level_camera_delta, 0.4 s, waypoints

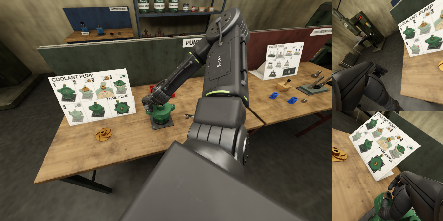R -109 476 445, -11 99 0, -64 -7 76, 15, tips 14 20 90, 14 59 92, 5 36 63, -8 34 55, -18 33 50. L -476 294 121, 0 100 0, 83 0 -56, 81, tips 13 10 103, 18 -89 104, 3 -90 105, -11 -90 102, -24 -88 86. Base. Head -56 48. Camera 599, 0 74 67, 100 0 0

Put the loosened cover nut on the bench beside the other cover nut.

R503501498497597510501t500500500i500500500m500500500r500500500l500500500 L500500500 B500500500 E501500
